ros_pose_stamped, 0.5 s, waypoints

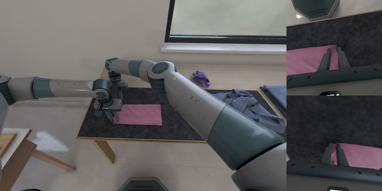R 601 158 18, -33 -3 -95, -2 -100 4, 16. L 491 171 16, 0 -5 -100, 3 100 -5, 24. Base. Head 0 49. Camera 133 3 644, 66 0 -75, 0 -100 0
right_pose: {position: {x: 0.6012, y: 0.1583, z: 0.0182}, orientation: {x: 0.986, y: -0.012, z: -0.165, w: 0.016}}
right_gripper: {position: 0.0159}
left_pose: {position: {x: 0.4909, y: 0.1707, z: 0.0156}, orientation: {x: -0.016, y: -1.000, z: 0.025, w: 0.001}}
left_gripper: {position: 0.0244}
base: {forward: 0.0000, left: 0.0000, turn_left: 0.000}
head: {pan: 0.000, tilt: 0.851}

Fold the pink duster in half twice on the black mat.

right_pose: {position: {x: 0.6012, y: 0.1523, z: 0.0162}, orientation: {x: 0.986, y: -0.013, z: -0.166, w: 0.016}}
right_gripper: {position: 0.0053}
left_pose: {position: {x: 0.4889, y: 0.1647, z: 0.0116}, orientation: {x: -0.016, y: -1.000, z: 0.023, w: 0.002}}
left_gripper: {position: 0.0079}
base: {forward: 0.0000, left: 0.0002, turn_left: 0.000}
